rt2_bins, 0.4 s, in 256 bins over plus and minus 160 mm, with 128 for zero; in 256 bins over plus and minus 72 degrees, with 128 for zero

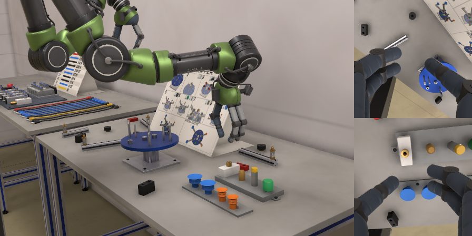R 567 -180 141, 0 0 -100, 26 -97 0, 36, tips 0 -27 145, 12 26 147, -12 26 147. L 427 348 348, 0 0 -100, 82 -57 0, 30, tips 0 24 145, 12 -23 146, -12 -23 147. Base. Camera 73 -1235 490, 31 92 -25, 94 -33 -5

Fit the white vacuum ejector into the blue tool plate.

0 125 131 112 128 128 127 182 128 128 128 128 128 128 128 128 128 128 128 128 128 128 128 194 128 128 128 128 128 128 128 128 128 128 128 128
